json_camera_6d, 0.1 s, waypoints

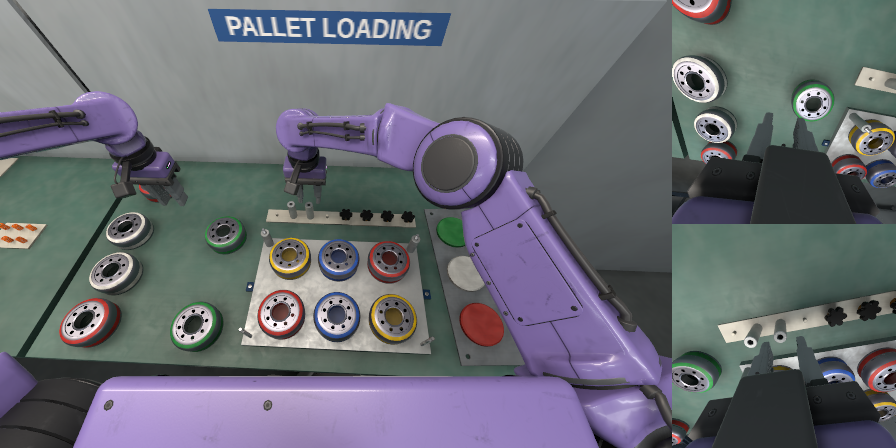R -70 -72 692, 0 55 84, 100 4 -3, 36. L -380 -60 607, 0 54 84, 100 3 -2, 32. Base. Head 0 57. Camera 648, 0 -54 -84
{"right": {"position": [-0.070, -0.072, 0.692], "rotation": [0.050, -0.836, 0.547, 0.999, 0.039, -0.031], "gripper": 0.036}, "left": {"position": [-0.380, -0.060, 0.607], "rotation": [0.038, -0.841, 0.540, 0.999, 0.032, -0.020], "gripper": 0.032}, "base": [0.000, 0.000, 0.000], "head": [0.001, 0.999]}

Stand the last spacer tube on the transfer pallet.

{"right": {"position": [-0.073, -0.069, 0.700], "rotation": [0.047, -0.841, 0.540, 0.999, 0.038, -0.027], "gripper": 0.036}, "left": {"position": [-0.380, -0.060, 0.606], "rotation": [0.038, -0.841, 0.540, 0.999, 0.033, -0.019], "gripper": 0.032}, "base": [0.000, 0.000, 0.000], "head": [0.003, 0.990]}
